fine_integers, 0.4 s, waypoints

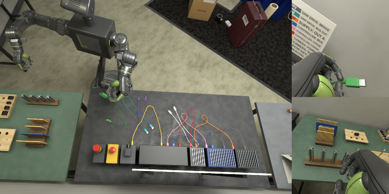R 361 -349 230, 3 38 -92, 100 -7 1, 4, tips 17 33 106, 18 61 108, 6 44 74, -10 40 66, -21 39 59. L 526 339 522, 72 -58 -37, -63 -78 0, 0, tips 14 -39 106, 20 -51 108, 7 -45 63, -10 -43 56, -22 -41 51. Base. Camera 779 558 1258, -40 -6 -92, -28 96 6
36132,-34943,22971,-20814,-19499,-4219,394,1718,3327,10639,1807,6086,10791,632,4355,7411,-985,4010,6596,-2146,3925,5941,52571,33880,52212,22005,-7780,14861,0,1385,-3918,10626,2037,-5059,10828,682,-4479,6282,-1026,-4315,5621,-2182,-4146,5140,0,0,0

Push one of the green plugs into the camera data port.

36076,-34751,22971,-20824,-19506,-4223,397,1719,3320,10640,1780,6066,10700,591,4380,7426,-1013,4048,6577,-2108,3916,5898,49187,27672,51212,23791,-7754,13202,0,1870,-4920,10122,2137,-4059,10128,680,-4480,6268,-957,-4285,5594,-2182,-4147,5043,4,-57,6
